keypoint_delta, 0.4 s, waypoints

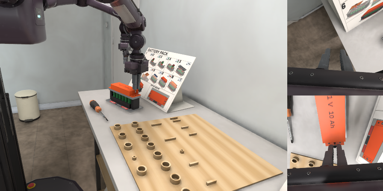R -23 269 868, 0 100 -1, 70 0 71, 7. L -108 217 1247, 0 100 0, -12 0 -99, 23. Base. Camera 389, 2 34 94, 100 -5 0

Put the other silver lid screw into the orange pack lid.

R501508497505500505495499495 L500500500500500500500500500 B500500500
